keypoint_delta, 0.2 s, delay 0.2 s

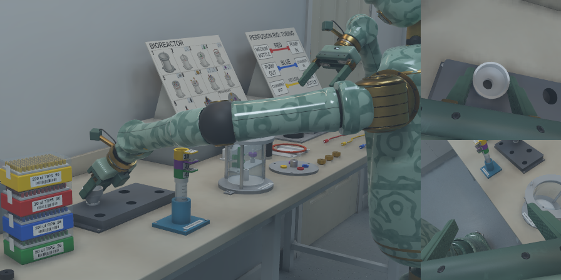R 289 251 1765, -61 65 -45, -56 5 83, 110. L -284 506 1599, -57 72 38, 55 0 83, 51. Base. Camera 566, 0 23 97, 100 -2 0

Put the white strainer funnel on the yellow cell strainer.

R500500500 L500495500494500491505499508 B500500500
